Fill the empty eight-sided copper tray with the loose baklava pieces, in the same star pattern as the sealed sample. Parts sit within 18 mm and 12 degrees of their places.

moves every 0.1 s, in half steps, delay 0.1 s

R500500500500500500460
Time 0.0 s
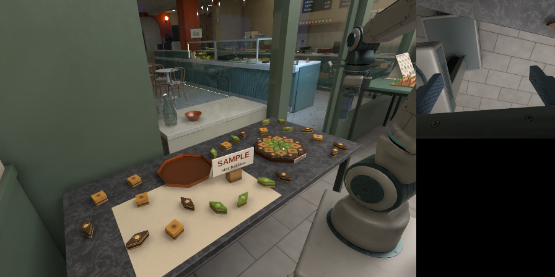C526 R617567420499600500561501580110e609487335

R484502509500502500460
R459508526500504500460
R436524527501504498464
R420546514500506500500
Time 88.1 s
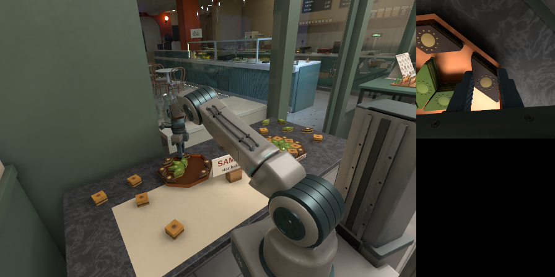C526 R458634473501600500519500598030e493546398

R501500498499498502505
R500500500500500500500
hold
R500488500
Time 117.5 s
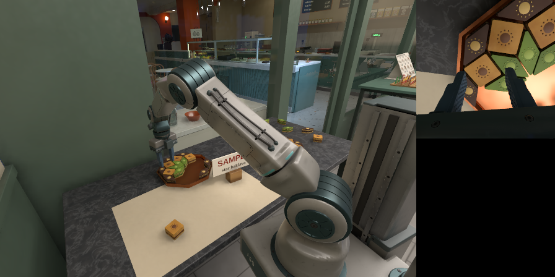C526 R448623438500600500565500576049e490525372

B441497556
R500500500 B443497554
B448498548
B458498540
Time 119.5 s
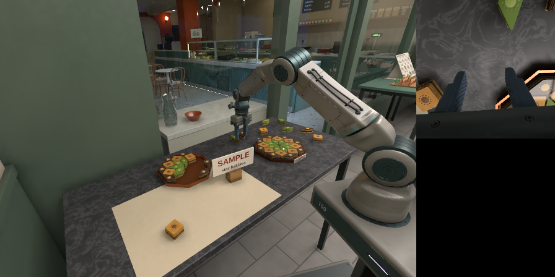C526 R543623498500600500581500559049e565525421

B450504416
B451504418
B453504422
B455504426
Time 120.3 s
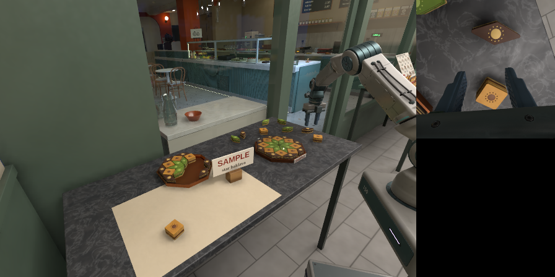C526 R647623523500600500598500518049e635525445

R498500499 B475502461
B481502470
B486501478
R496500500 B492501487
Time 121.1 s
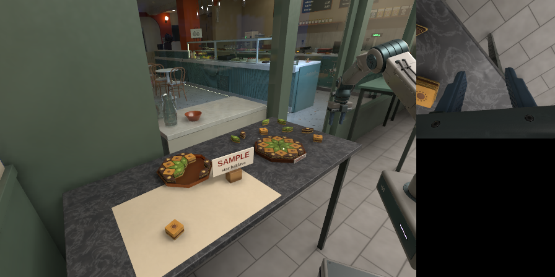C526 R677623522500600500600500504049e658525446

R502500501 B536499438
B543498427
B548497422
R502500501 B551496419
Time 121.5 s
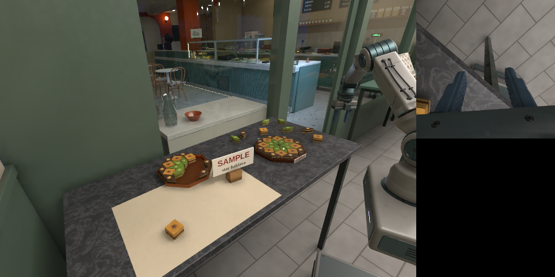C526 R688623529500600500599500488049e657525455

B551496419
B548496423
R500500500 B544496431
B537497442
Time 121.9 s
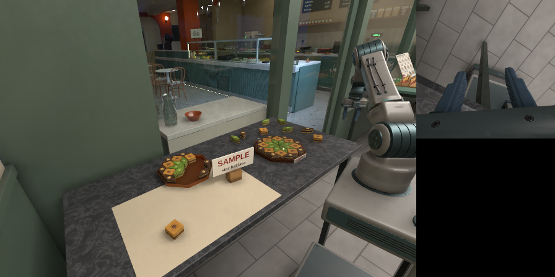C526 R706623535500600500594500467049e659525469

R498500499 B528498457
R498500499 B518498473
R498498499
R497498501
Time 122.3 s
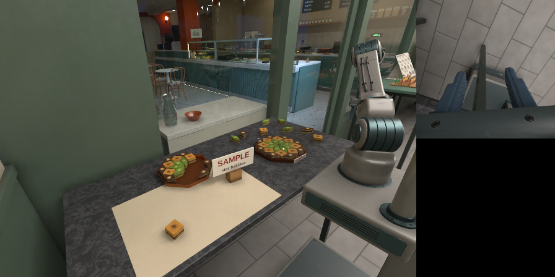C526 R716623536500600500590500456049e662525477

hold
hold
hold
hold
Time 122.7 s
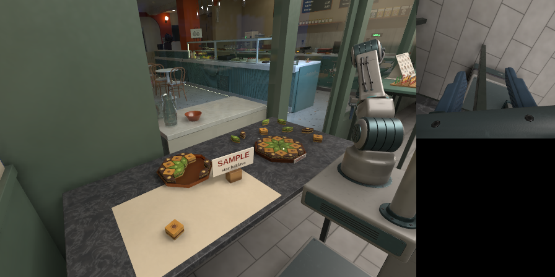C526 R715623536500600500590500457049e662525477

hold
R469488511500486500500 B500500500
R440476525500472500500
R420474532500466500500
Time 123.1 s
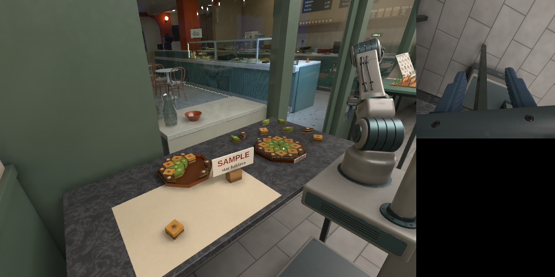C526 R712622537500600500592500460049e661524477

R415482532500464500500
R414490534500462500500
R413494533500462500495
R410498534500462500500
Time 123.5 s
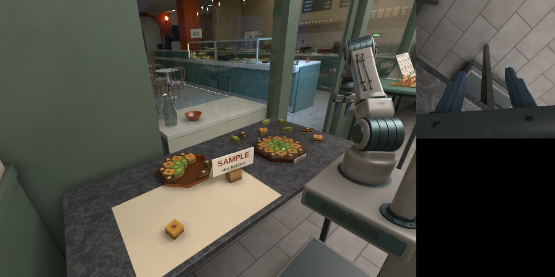C526 R692618545500600500599500490049e653521477

R412498535500464500500
R412500535500464500500
R412502535500462500500
R412504535500462500500
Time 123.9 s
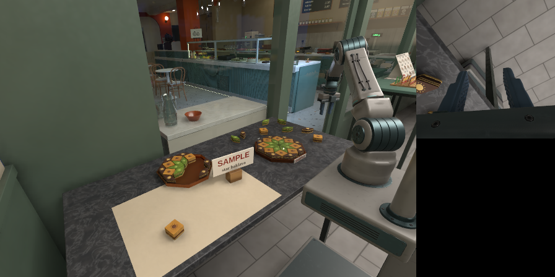C526 R673617552500600500599500517044e646521478

R412506535500464500500
R413508533500464500500
R413510533500462500500
R413512533500462500500
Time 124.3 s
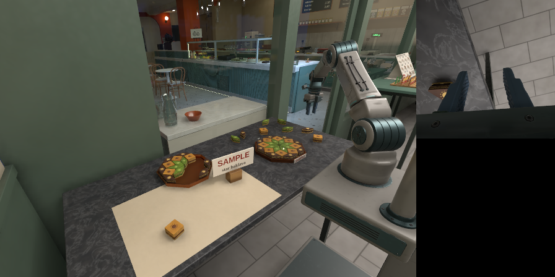C526 R655619560500600500590500544044e639524481

R412514535500462500500
R413514536500464500500
R414516534500464500500
R415522532501464503500
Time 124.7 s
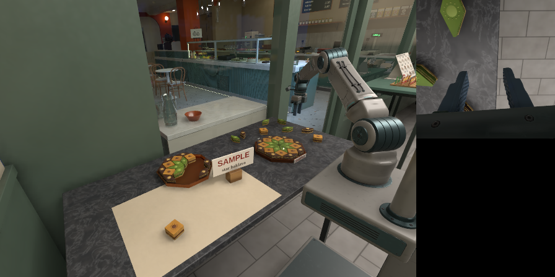C526 R636622567501600500575500567044e632530485

R421526531502464501500
R437526526500470500500
R454522519500478500500
R477512510
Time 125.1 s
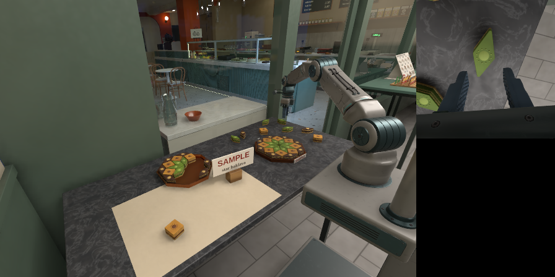C526 R621627573501600500556500583044e627540490

R492504503502496501500
hold
hold
hold
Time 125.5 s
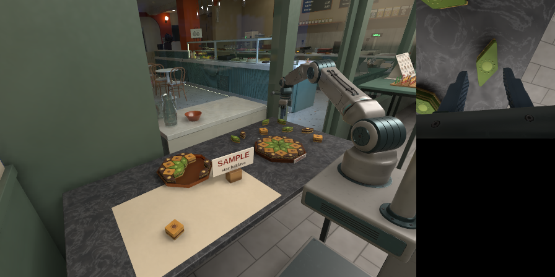C526 R619628574500600500553500585044e625542491

hold
R501518503500502500500
R503536504
R501538503
R500522500500502500500
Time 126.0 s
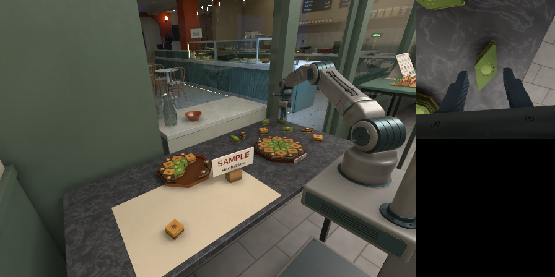C526 R619632574500600500554500584044e626544492

R500510500
hold
hold
R500498500500500500483
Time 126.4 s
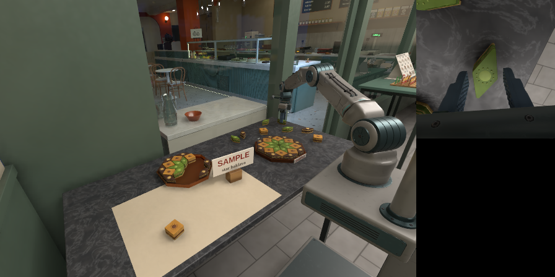C526 R619635575500600500555500584044e625546492

hold
hold
hold
R500496500500500500496
R500478500
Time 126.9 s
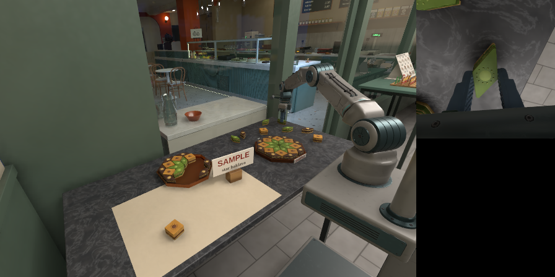C526 R619635575500600500555500584030e625546492

R496462495
R470460471500502500500
R441470444500504500500
R424476430500504500500
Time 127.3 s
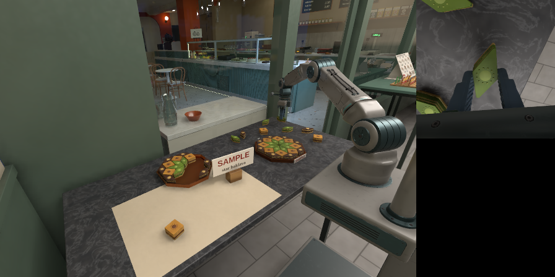C526 R615628571500600500556500583030e624541490

R419480426498506499500
R419484426498506499500
R420486424500506500500e454452451
R418486423499506502500e454456451
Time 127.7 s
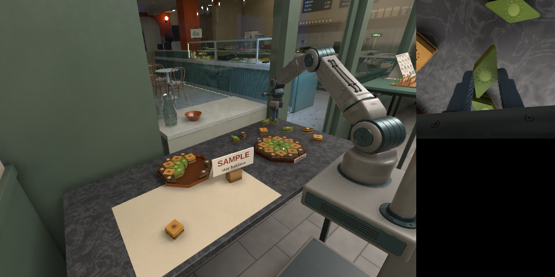C526 R598625555501600500559499581030e615527480

R417488425499506502500e459462454
R419490426500506500500
R420492424498506499500
R418490423498506499500
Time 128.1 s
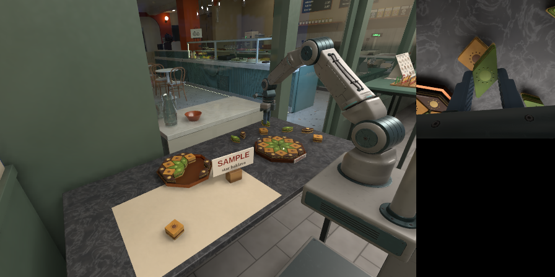C526 R580622539500600500563500578030e606518469

R417492425500506500500
R419492426500506500500
R420494424499506502500
R420494424499506502500
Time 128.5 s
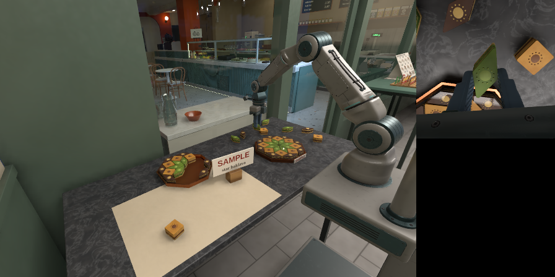C526 R563621523500600500567500575030e598514460

R418496423500506500500
R417496425498506499500
R417496425
R419496426500506500500
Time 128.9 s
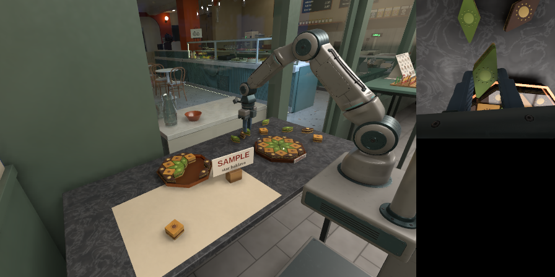C526 R545620507500600500570500572030e591512451

R420496424500506500500
R418496423500506500500
R418498423499506502500
R420500424499506502500
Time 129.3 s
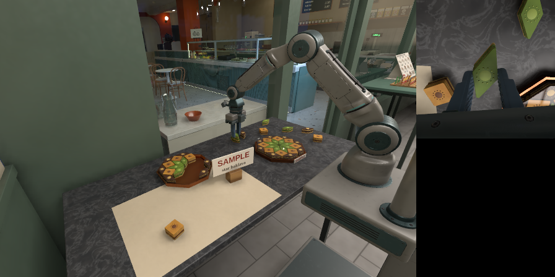C526 R528619491501600500573500569030e583512443

R419500426500506500500
R420502424500506500500
R418502423500506500500
R420502424499506502500
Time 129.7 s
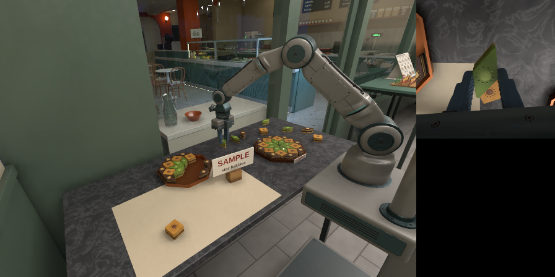C526 R510619474500600500576500565030e575515435

R419502426499506502500
R419504426500506500500
R420506424500506500500
R420508424500506500500
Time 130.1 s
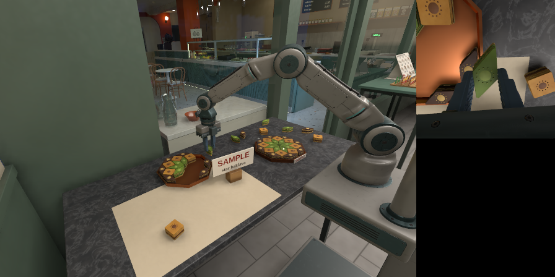C526 R493620458500600500579500562030e566522428

R419508426499506502500
R423512428499506502500
R429514433
R444514448502504501500
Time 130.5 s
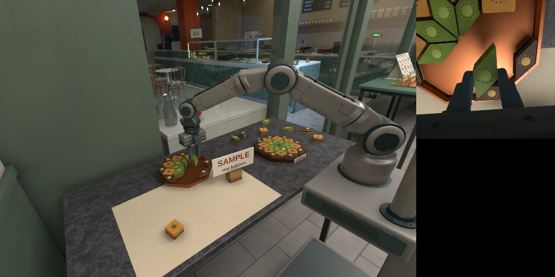C526 R476622443500600499581500558030e557533421

R459514462
R479508480499502502500
hold
R502498501
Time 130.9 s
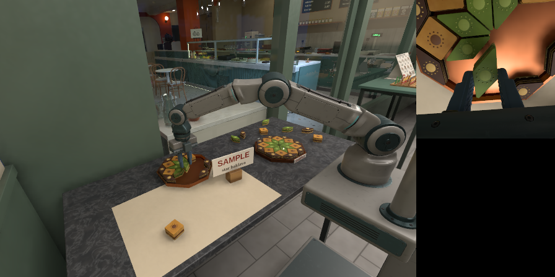C526 R468625436500600500582500557030e551542417

hold
hold
R502504501
R502508501501500498500
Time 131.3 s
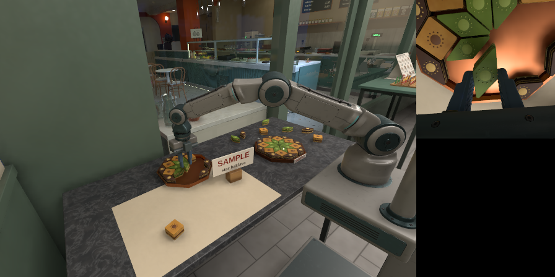C526 R469625436500600500582501557030e551542417

R502514501
R500520500
R502528501
R500534500
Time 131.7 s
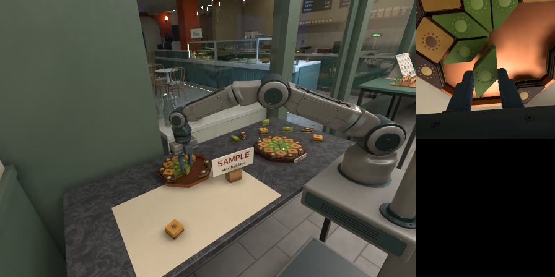C526 R469628436501600500583500556030e551543417

R497530501
R497520501
R497510501
hold
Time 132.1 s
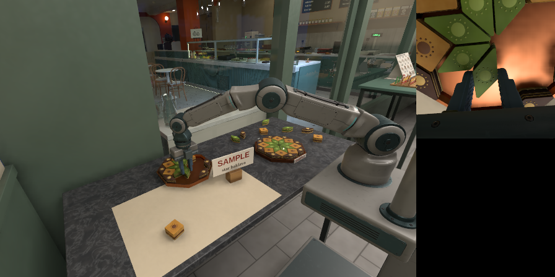C526 R468634436501600500582499557030e549546417

hold
hold
R500498500500500500514
R500498500500500500505
hold
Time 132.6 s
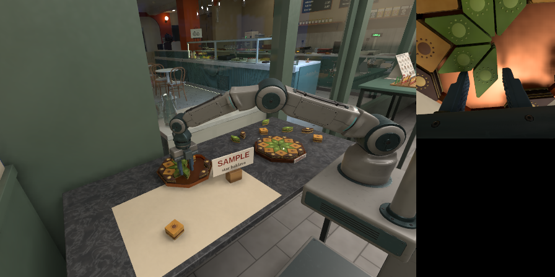C526 R468634436500600500583500557044e549547417

hold
R502490501
R502470501
R512456515499496502500
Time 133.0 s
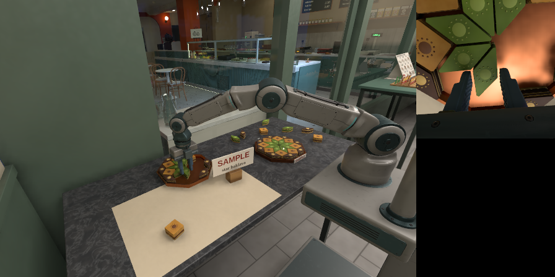C526 R468632436501600500582500557035e549546417

R534458543499492502500
R555466567500488500500
R563474578500486500500e534446529
R564480581500486500509
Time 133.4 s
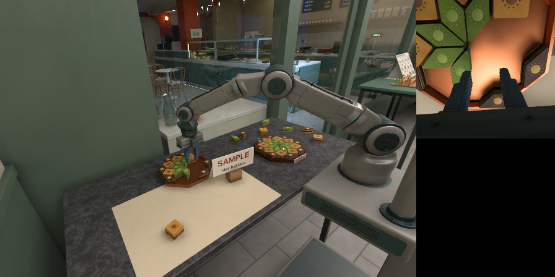C526 R476624446500600500578500562035e554537421

R565486582501486498500
R566490585501486498500
R566492585500486500500
R564494584500486500500
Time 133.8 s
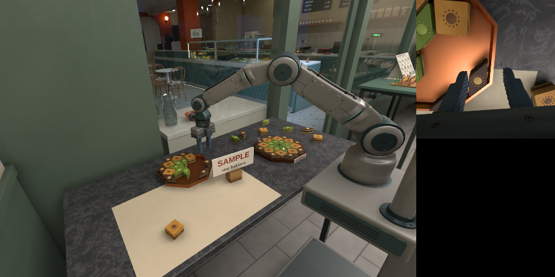C526 R490622464500600500572500570044e562528429

R565496582500486500500
R565498582500486500500
R567500583501486498500
R567502583501486498500
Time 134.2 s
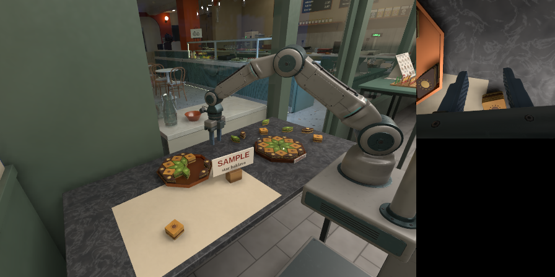C526 R505621481500600500564501577044e570523438

R566506585500484500500
R566508585500484500500
R565510582500486500500
R563516578500488500500
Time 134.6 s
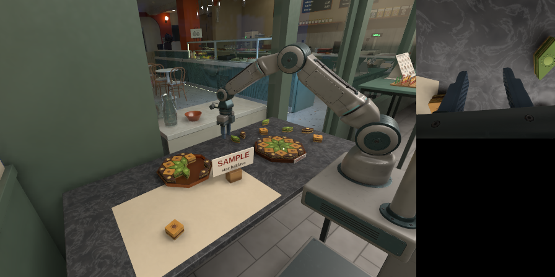C526 R519622499500600500554500584044e577521448

R560520575500488500500
R551522565500488500500
R537520549500490500500
R523516530
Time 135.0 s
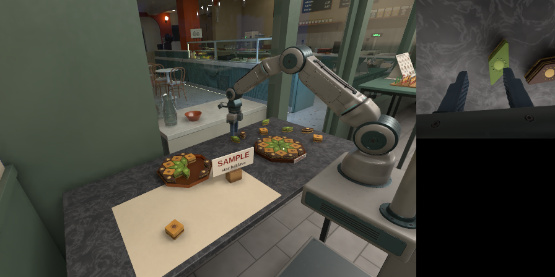C526 R531626514500600499547501588044e582524458

hold
R504502502503500499500
hold
R500498500500500500500
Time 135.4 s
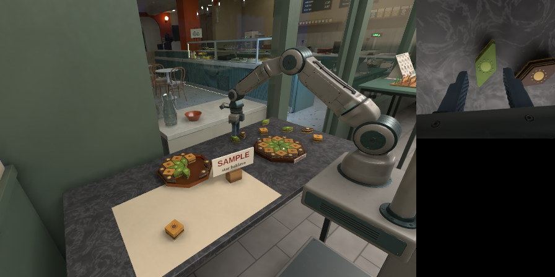C526 R533628516500600500545500589044e583525460

R500510500
R500530500500502500500
R500538500
R500530500
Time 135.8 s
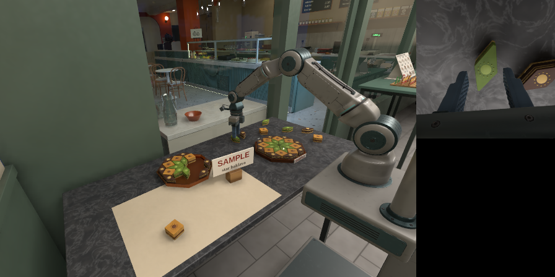C526 R533631516500600500546500589044e583526461

R503516499
hold
hold
R499500502500500500483
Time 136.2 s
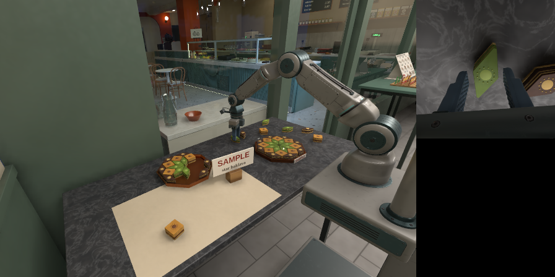C526 R533635516500600500546500589044e582528462

hold
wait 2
R500496500500500500496
R500480500
R497462494
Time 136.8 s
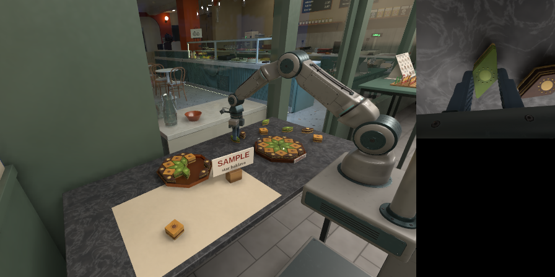C526 R533635517500600500546500589030e582528462

R478454468500496500500
R457456441500492500500
R441464424500490500500
R437472417500490500500
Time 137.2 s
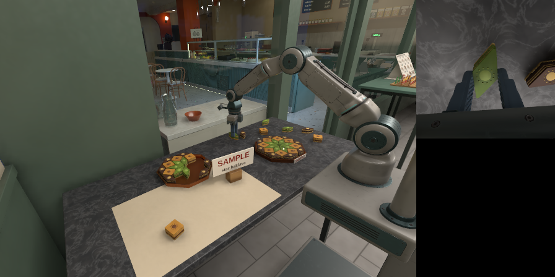C526 R528626511500600500544500590030e582523457

R436480415500490500500
R435484414498490499500
R435486414498490499500
R435488414500490500500
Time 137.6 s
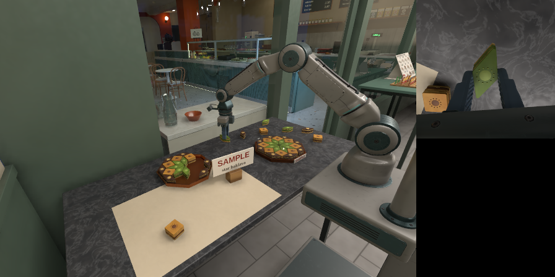C526 R516622495500600500538500593030e577521447

R435490414500490500500
R435494414500490500500
R435498414499492502500
R435500414499492502500
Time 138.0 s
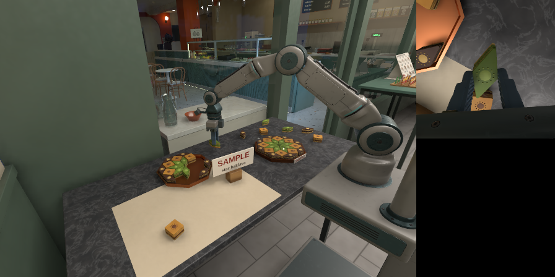C526 R500620474501600500530500595030e571522439

R435502414500490500500
R436506415500490500500
R437514417500490500500
R443518423500492500500
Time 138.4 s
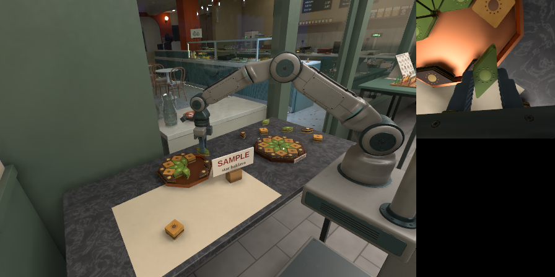C526 R488620458500600500524500597030e563527431

R455520440499494502500
R470520459499494502500
R485512481
hold
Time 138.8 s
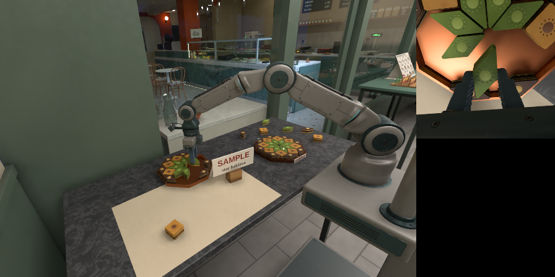C526 R476624442500600500518500598030e557534425

hold
R502500501
hold
R503504499
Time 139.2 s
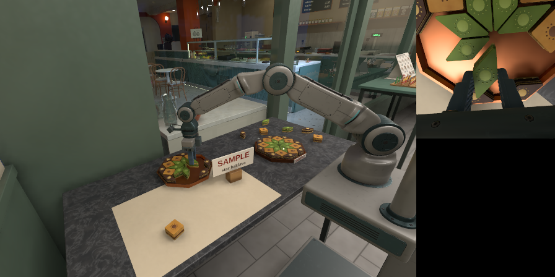C526 R476625442500600500518500598030e556535425

R504506500
R502512501
R500518500
R500528500
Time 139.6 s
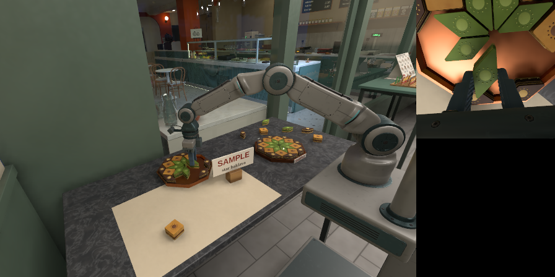C526 R476626442500600500518500598030e556535425

R500534500
R500530500
R498522499
hold
